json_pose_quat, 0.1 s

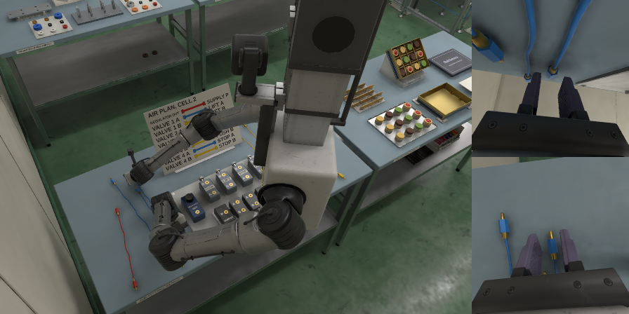R 636 -249 34, 46 -46 -76, -71 -71 0, 30. L 369 44 33, -43 48 -76, -74 -67 0, 29. Base. Camera 142 783 1422, 3 -65 -76, -99 -10 4
{"right": {"position": [0.636, -0.249, 0.034], "rotation": [0.132, 0.867, -0.361, 0.318], "gripper": 0.030}, "left": {"position": [0.369, 0.044, 0.033], "rotation": [0.140, -0.858, 0.383, 0.314], "gripper": 0.029}, "base": [0.000, 0.000, 0.000]}

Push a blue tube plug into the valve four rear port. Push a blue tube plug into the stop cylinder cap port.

{"right": {"position": [0.636, -0.249, 0.024], "rotation": [0.133, 0.865, -0.364, 0.317]}, "left": {"position": [0.370, 0.044, 0.023], "rotation": [0.140, -0.858, 0.383, 0.313]}}
